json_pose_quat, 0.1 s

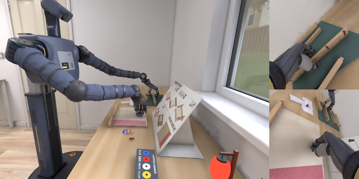R 553 105 24, 0 1 -100, 17 98 1, 0, tips 14 46 122, 21 50 125, 6 49 125, -12 51 122, -28 87 110. L 614 539 32, 4 0 -100, -100 1 -4, 28, tips 15 -25 124, 21 -68 126, 4 -68 125, -12 -69 121, -27 -71 109. Base. Camera 727 -731 408, -23 94 -24, 97 24 2
{"right": {"position": [0.553, 0.105, 0.024], "rotation": [0.000, 0.086, 0.996, 0.007], "gripper": 0.000, "thumb": [0.014, 0.046, 0.122], "index": [0.021, 0.050, 0.125], "middle": [0.006, 0.049, 0.125], "ring": [-0.012, 0.051, 0.122], "little": [-0.028, 0.087, 0.110]}, "left": {"position": [0.614, 0.539, 0.032], "rotation": [0.015, -0.705, 0.709, -0.014], "gripper": 0.028, "thumb": [0.015, -0.025, 0.124], "index": [0.021, -0.068, 0.126], "middle": [0.004, -0.068, 0.125], "ring": [-0.012, -0.069, 0.121], "little": [-0.027, -0.071, 0.109]}, "base": [0.000, 0.000, 0.000]}

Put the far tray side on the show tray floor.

{"right": {"position": [0.552, 0.102, 0.011], "rotation": [-0.001, 0.086, 0.996, 0.000], "thumb": [0.020, 0.074, 0.106], "index": [0.019, 0.031, 0.116], "middle": [0.005, 0.041, 0.120], "ring": [-0.012, 0.052, 0.122], "little": [-0.028, 0.088, 0.110]}, "left": {"position": [0.614, 0.544, 0.030], "rotation": [0.015, -0.705, 0.709, -0.013], "index": [0.021, -0.069, 0.126], "little": [-0.028, -0.070, 0.109]}}
